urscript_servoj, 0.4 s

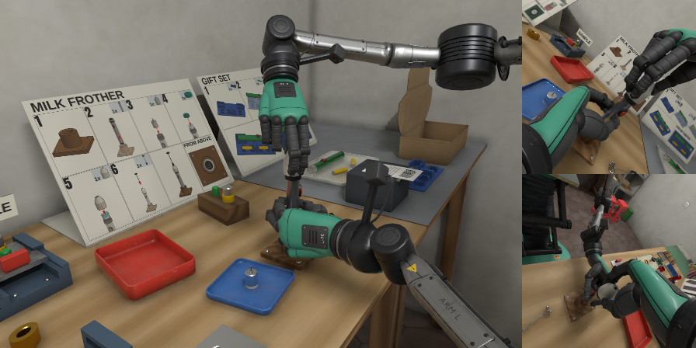R joints 85 6 -65 50 103 -97 -85, 530 32 173, 0 1 -100, -64 77 0, 22, tips 12 29 123, 24 66 125, 10 68 126, -10 43 56, -22 42 51. L joints 5 21 -34 111 -45 -30 145, 530 29 90, 63 -75 -18, -77 -64 -1, 11, tips 22 -36 123, 27 -60 125, 10 -63 125, -10 -43 55, -22 -42 51. Torso joints 239. Base. Camera 196 570 383, 56 -75 -34, -81 -59 -2
servoj([1.4902, 0.1031, -1.1421, 0.8664, 1.7992, -1.6973, -1.4846]) # right
rq_move(195) # right
set_thumb([0.012, 0.029, 0.123]) # right
set_index([0.024, 0.066, 0.125]) # right
set_middle([0.010, 0.068, 0.126]) # right
set_ring([-0.010, 0.043, 0.056]) # right
set_little([-0.022, 0.042, 0.051]) # right
servoj([0.0949, 0.3641, -0.5963, 1.9367, -0.7834, -0.5163, 2.5223]) # left
rq_move(227) # left
set_thumb([0.022, -0.036, 0.123]) # left
set_index([0.027, -0.060, 0.125]) # left
set_middle([0.010, -0.063, 0.125]) # left
set_ring([-0.010, -0.043, 0.055]) # left
set_little([-0.022, -0.042, 0.051]) # left
set_torso([0.239])
set_base([0.000, 0.000, 0.0000])

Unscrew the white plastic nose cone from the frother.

servoj([1.4897, 0.1062, -1.1433, 0.8687, 1.7962, -1.6969, -1.4828]) # right
rq_move(236) # right
set_thumb([0.020, 0.067, 0.105]) # right
set_index([0.021, 0.043, 0.117]) # right
set_middle([0.005, 0.045, 0.116]) # right
set_ring([-0.010, 0.042, 0.056]) # right
servoj([0.0940, 0.3660, -0.5957, 1.9395, -0.7801, -0.5177, 2.5202]) # left
rq_move(255) # left
set_thumb([0.027, -0.072, 0.102]) # left
set_index([0.020, -0.039, 0.116]) # left
set_middle([0.005, -0.039, 0.112]) # left
set_ring([-0.010, -0.044, 0.055]) # left
